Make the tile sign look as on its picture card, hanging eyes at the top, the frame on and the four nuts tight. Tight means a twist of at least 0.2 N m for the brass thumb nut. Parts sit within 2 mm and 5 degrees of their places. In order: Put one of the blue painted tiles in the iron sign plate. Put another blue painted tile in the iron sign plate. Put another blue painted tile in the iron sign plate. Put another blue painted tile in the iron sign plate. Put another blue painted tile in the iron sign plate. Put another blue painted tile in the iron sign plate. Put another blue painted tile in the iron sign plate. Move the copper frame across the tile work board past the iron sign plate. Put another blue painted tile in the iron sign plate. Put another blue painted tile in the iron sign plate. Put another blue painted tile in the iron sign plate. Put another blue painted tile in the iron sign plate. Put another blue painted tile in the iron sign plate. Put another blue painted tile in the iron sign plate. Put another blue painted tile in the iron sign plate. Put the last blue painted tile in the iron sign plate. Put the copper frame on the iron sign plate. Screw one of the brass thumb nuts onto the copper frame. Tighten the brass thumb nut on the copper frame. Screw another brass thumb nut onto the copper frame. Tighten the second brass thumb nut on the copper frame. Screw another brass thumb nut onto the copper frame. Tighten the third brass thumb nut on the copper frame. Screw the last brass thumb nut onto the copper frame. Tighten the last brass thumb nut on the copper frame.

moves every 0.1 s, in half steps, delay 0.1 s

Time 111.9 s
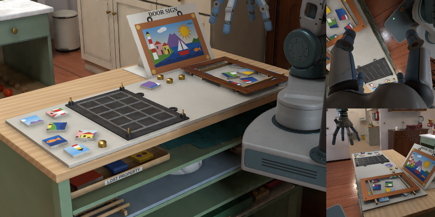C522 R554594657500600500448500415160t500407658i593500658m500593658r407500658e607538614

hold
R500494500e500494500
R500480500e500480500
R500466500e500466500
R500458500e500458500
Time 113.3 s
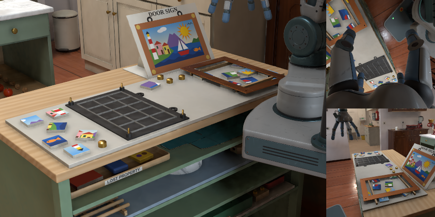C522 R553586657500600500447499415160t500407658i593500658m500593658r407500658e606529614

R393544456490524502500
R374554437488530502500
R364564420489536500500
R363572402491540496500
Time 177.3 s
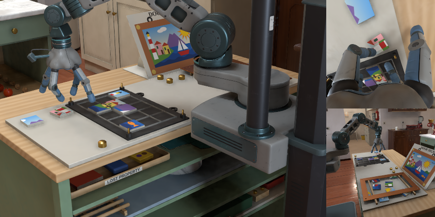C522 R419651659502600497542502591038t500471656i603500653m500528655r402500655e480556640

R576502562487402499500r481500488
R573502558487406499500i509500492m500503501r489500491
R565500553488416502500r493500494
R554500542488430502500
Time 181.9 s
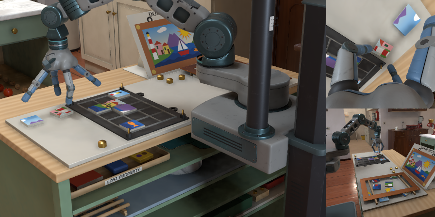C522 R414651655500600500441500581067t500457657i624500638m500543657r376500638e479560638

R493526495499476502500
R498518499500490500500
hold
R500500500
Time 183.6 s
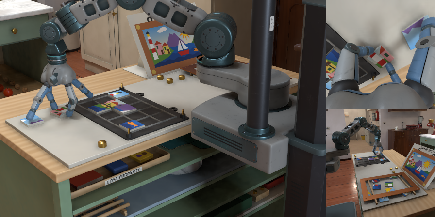C522 R412663654500600500426500567051t500464657i619500642m500534657r380500642e475566639

R500504500t500507498i493500505m500490497r507500505
R500502500i493500505m500491498r507500505
R500500500t500506499i493500505m500492498r507500505
R500492500i493500504r507500505
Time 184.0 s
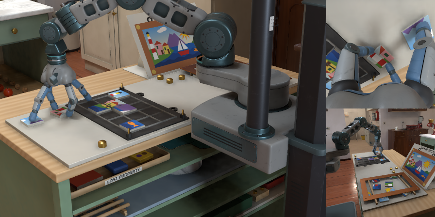C522 R412663654500600500426500567050t500464656i611500648m500534656r388500648e475566639

R500482500i493500504r507500504
R503468503500496500500t500505499i493500504m500493498
R508458506500490500500i494500503
R518456514501478498500i494500503r503500502e524480510
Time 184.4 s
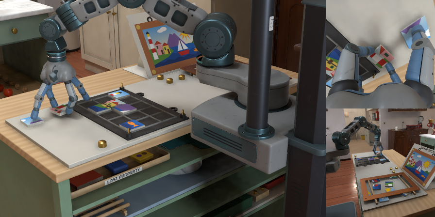C522 R412659654500600500425500566050t500465657i604500652m500534657r396500653e476564639

R530460521502464496500i495500503r504500502
R543472533502446494500
R555486540503430493500r501500500
R563496548504420491500r501500500
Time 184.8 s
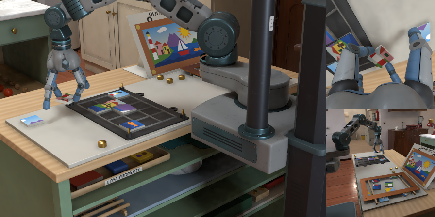C522 R418651658502600501411501545050t500465657i598500656m500534657r400500655e482559641

R567498552503412488500r502500501
R567500552501410487500
R564500548499414487500
R560500544499424487500t500506498m500491497
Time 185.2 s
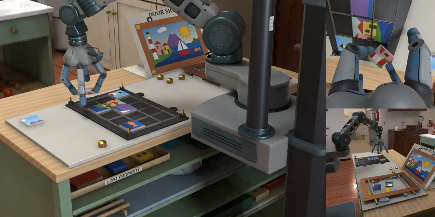C522 R432651669506600506401507485050t500465657i597500656m500534657r402500656e490555646

R547500537500438489500
R535508525499454491500
R524518516500470494500
R512522507500484496500
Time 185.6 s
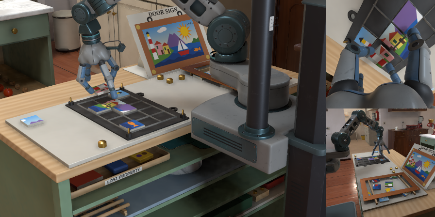C522 R442652677510599509419514443050t500465657i597500656m500534657r402500656e495553649

R506518502
R499512502
R500506500
hold
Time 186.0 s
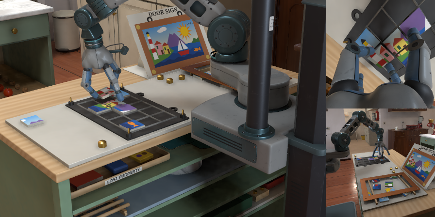C522 R444655678512599509424515437050t500465657i597500656m500534657r402500656e494554649

hold
hold
R497510501
R497520501t500504499i502500499m500493498r498500499
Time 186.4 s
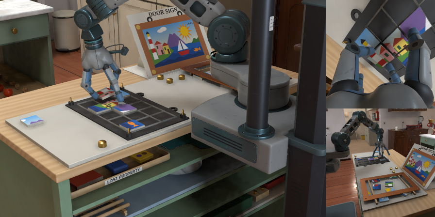C522 R444656678512599509424515437050t500465657i597500656m500534657r402500656e494554649

R498520499t500503499i504500498m500494498r496500498
R500514500i506500497r494500497
R500510500i507500496m500495499r494500496
R500508500i506500496r494500496
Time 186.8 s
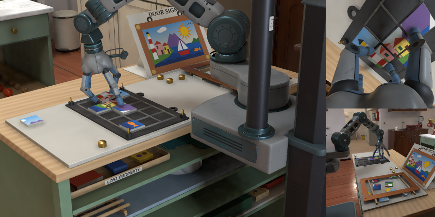C522 R444659678512599509424515437051t500464657i600500655m500534657r399500655e493556650

Ri505500497r495500497
Rt500503500i504500497m500496499r495500498
R500502500500500500500i504500498r496500498
hold
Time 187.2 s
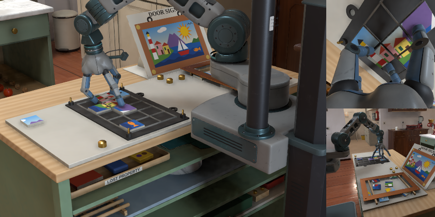C522 R444660678511599509424515437051t500464657i607500651m500534657r393500651e493556650

Rm500497499r497500498
Rt500502500m500498500r499500499
Rt500499500i498500501m500499500r501500501
Rt500498500m500502500
Rt500496500m500505500
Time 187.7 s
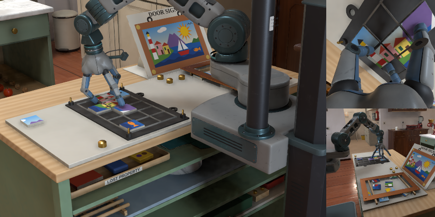C522 R444660678511599509424515437052t500463658i609500650m500534657r390500649e493556650

Rt500493499i504500497m500509500r496500497
Rt500492500i510500493m500511501r491500493
Rt500496500i512500492m500512501r491500493
Rt500500501i510500493m500512501r490500492
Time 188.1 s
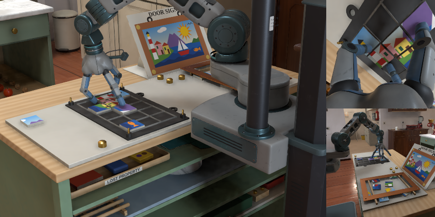C522 R444660678511599509424515437063t500455657i614500646m500538656r386500646e493556650

R498496499t500502500i507500494m500511502r493500494
R498484499i504500496m500511502r495500495
R497470497499500502500i503500497r497500497
R492460492495500507500m500498500
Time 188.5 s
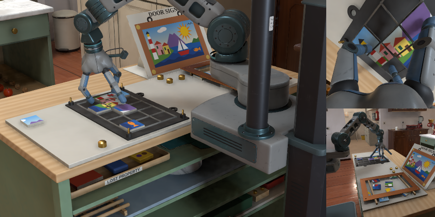C522 R443658678511599509424515437073t500457658i622500640m500549658r378500639e493556650

R479462483492500510500m500494500
R464474472492502510500
R446486458492502510500
R430496445491500511500
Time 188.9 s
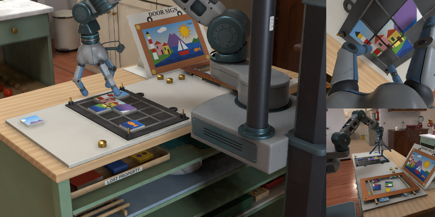C522 R438651673505600504423507437069t500457658i624500639m500545658r376500638e495553649

R417498433492500510500
R411500427
R407500422
R405500422
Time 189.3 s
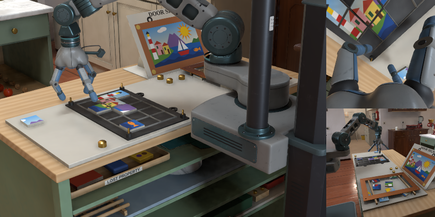C522 R420651659500600500422500437068t500457658i624500639m500544658r376500638e487557644

R408500423
R411498428
R422502437
R436512450500502500500
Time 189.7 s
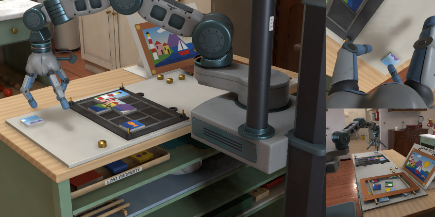C522 R401650644501600500422500437068t500457658i624500639m500544658r376500638e472568633

R453522463
R469528476
R483524489501500503500
R493512497
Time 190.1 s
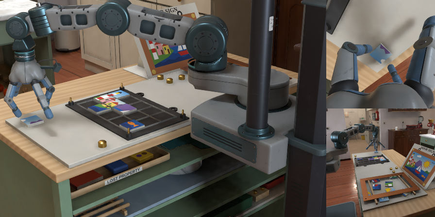C522 R392655636501600500422501438068t500457658i624500639m500544658r376500638e463581626

hold
hold
hold
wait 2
R499520502t500505500m500494500
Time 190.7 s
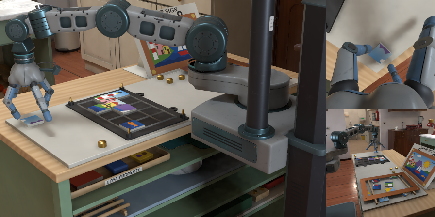C522 R392656636500600500422500438068t500457658i624500639m500544658r376500638e463582625

R498540504
R499542502t500505500m500494500
R500530500t500505500m500494500
R500514500t500501500m500497499
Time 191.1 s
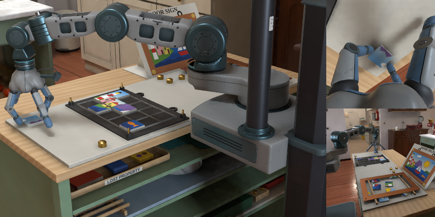C522 R391662637500600500421500438058t500462658i624500639m500539658r376500638e462585625

Rt500505498i499500501m500491497r502500502
Rt500509497i495500504m500485495r505500505
Rt500512496i493500506m500482494r507500506
Ri493500506m500486496r507500505
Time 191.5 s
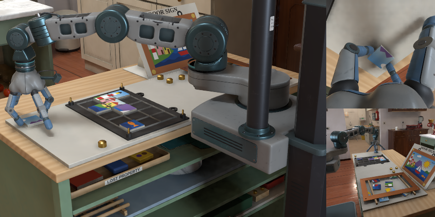C522 R392663637500600500421500438052t500463656i622500640m500534656r378500640e462586625

R499508497t500509498i493500505m500489497r507500505
R501506498t500508499i493500505m500491498r507500505
R501502498t500507499i493500505m500492498r507500505
R499502497i493500505r507500505
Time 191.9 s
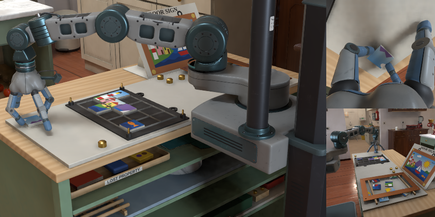C522 R392663637500600500421500438050t500464656i613500647m500533656r386500646e462585625

R499494497t500506498i493500505r507500505
R498484499i494500504m500492498r507500504
R506468502500502500500t500505499i497500502m500493498r507500504
R515458506500508500500i500500499e518462514
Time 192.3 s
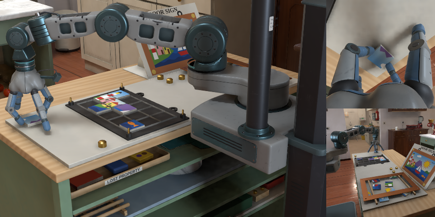C522 R391661637500600500422500438050t500465657i606500652m500534657r394500652e462585625

R532454511500516500500i501500499m500492497r505500502
R553458518500526500500i499500500m500491497
R578470526498540499500t500506498i495500502r503500501
R599484532498552499500
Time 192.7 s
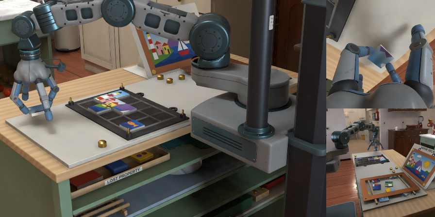C522 R398653639500600501415500447050t500465657i605500652m500534657r401500655e468573629

R616496539498560499500i495500503r501500501
R624498540498564499500i496500502
R628500542498568499500
R629500545498568499500
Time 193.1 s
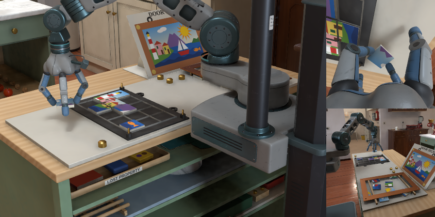C522 R420651646499600500401499486050t500465657i599500655m500534657r402500656e485555637

R629500545499568497500
R627498544499568497500
R623498542499566497500
R619498543499562497500
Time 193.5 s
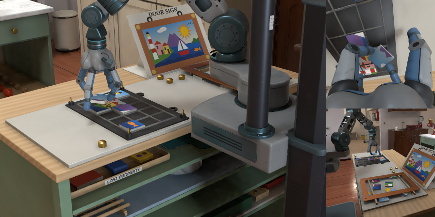C522 R447651655499600500407499535050t500465657i597500656m500534657r402500656e504542643

R607500535499556497500
R588504528499546497500
R563510520498534499500
R541520515500522500500
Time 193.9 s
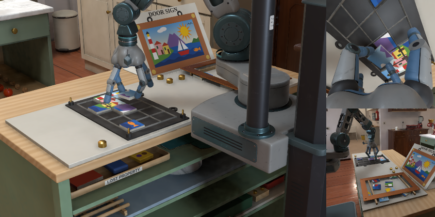C522 R469651663499600500428500570050t500465657i597500656m500534657r402500656e519536646

R522524509501510498500
R507522503
R502514501
R500506500500500500500
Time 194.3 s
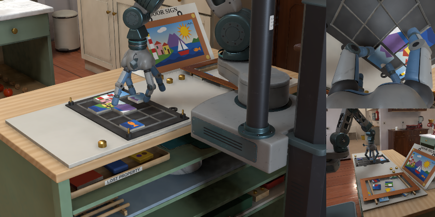C522 R475656665500600500436500577050t500465657i597500656m500534657r402500656e520536648

hold
hold
R501512498t500504499i501500499m500493498r499500499
R503522499i503500498r497500498
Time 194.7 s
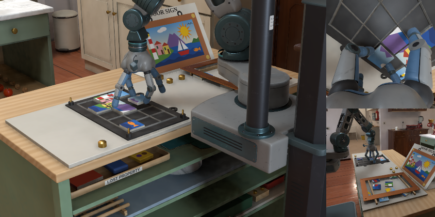C522 R475657665500600500436500577050t500465657i597500656m500534657r402500656e519537648

R503524499t500503499i505500498m500494498r495500497
R500516500500502500500i506500497r494500497
R500510500i506500497m500495499r494500497
R500506500i506500497r494500497
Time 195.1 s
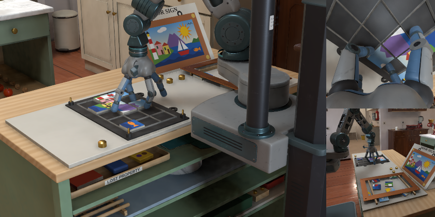C522 R475661665500600500437500577051t500465657i602500653m500535657r397500653e517538649

R500504500t500502500i505500497r495500497
Ri504500498m500495499r496500498
Ri503500498r497500498
hold
Ri502500499r498500499
